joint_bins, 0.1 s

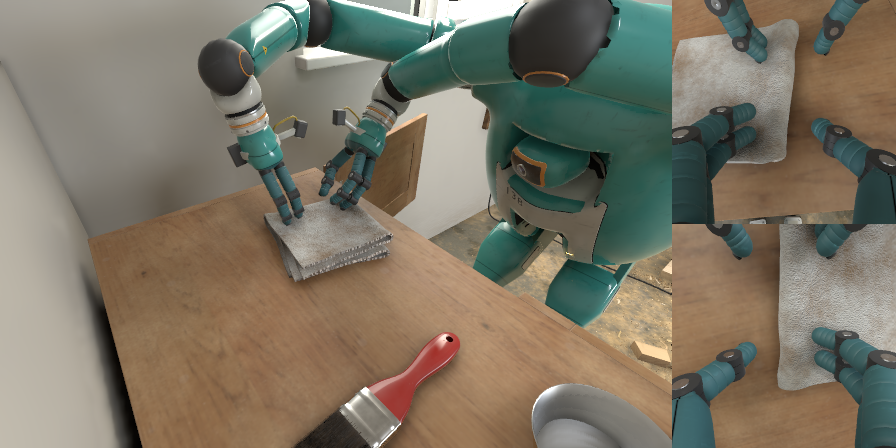R joints 122 73 -89 88 -64 89 138, 532 -248 833, -23 12 -97, 17 98 8, 50, tips 0 -33 145, 12 32 146, -12 35 147. L joints 145 -2 -94 82 -109 87 14, 440 -230 833, 67 4 -74, -16 -97 -20, 49, tips 0 34 145, 12 -32 147, -12 -33 147. Torso joints 327. Camera 772 231 1163, -48 -66 -57, -81 59 0

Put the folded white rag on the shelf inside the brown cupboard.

131 129 130 127 130 132 129 98 128 128 128 128 128 128 128 128 128 131 130 131 129 131 130 126 98 128 128 128 128 128 128 128 128 128 128
